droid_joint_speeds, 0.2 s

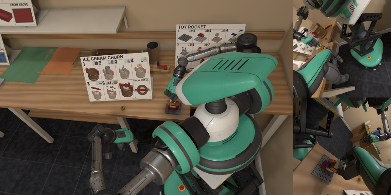R joints 99 53 -99 117 124 -57 -85, 374 -47 97, 14 22 -97, -64 76 8, 14, tips 15 27 124, 15 66 125, 7 45 62, -10 43 56, -22 42 51. L joints 60 110 -61 129 133 -74 -94, 275 316 122, 0 0 -100, 26 97 0, 29, tips 15 -16 124, 15 -77 125, 6 -43 74, -10 -40 66, -22 -39 59. Torso joints 204. Base. Camera -188 397 1076, 54 -27 -79, -58 -81 -12

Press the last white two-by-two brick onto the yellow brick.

[-0.03, -0.01, -0.01, -0.01, -0.02, 0.02, -0.01, 1.00, 0.000, 0.000, 0.000, 0.000, 0.000, 0.000, 0.000, 0.000, 0.000, 0.000, 0.000, 0.000, 0.000, 0.000, 0.000, 0.00, 0.00, 0.00, 0.00, 0.00, 0.00, 0.00, 0.69, 0.000, 0.000, 0.000, 0.000, 0.000, 0.000, 0.000, 0.000, 0.000, 0.000, 0.000, 0.000, 0.000, 0.000, 0.000, 0.000, 0.000, 0.000, 0.00]
